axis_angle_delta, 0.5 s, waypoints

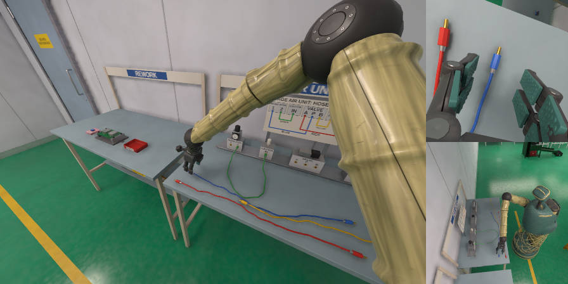R 658 294 78, 25 23 -94, 95 -24 20, 58. Base. Camera 136 25 599, 81 24 -54, 28 -96 0

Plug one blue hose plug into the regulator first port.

position: 0.9 0.6 -3.5; rotation: -0.54 0.82 -0.17 14.3; gripper: 2.7
base: 0.0 0.0 0.0
